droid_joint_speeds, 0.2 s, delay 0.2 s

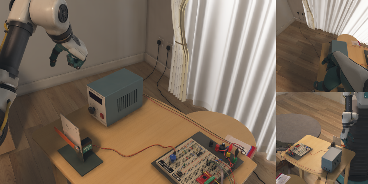R joints 14 -3 117 -2 -103 55, 462 -196 200, 7 51 -86, 67 -66 -34, 39, tips 15 10 125, 15 84 125, 6 43 74, -10 40 66, -21 39 60. Torso joints 415. Camera -202 -582 594, 81 18 -56, 23 -97 1

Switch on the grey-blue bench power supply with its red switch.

[-0.20, -0.02, 0.08, -0.11, -0.12, 0.59, 0.59, 0.000, 0.000, 0.000, 0.000, 0.000, 0.000, 0.000, 0.000, 0.000, 0.000, 0.000, 0.000, 0.000, 0.000, 0.000, 0.000]
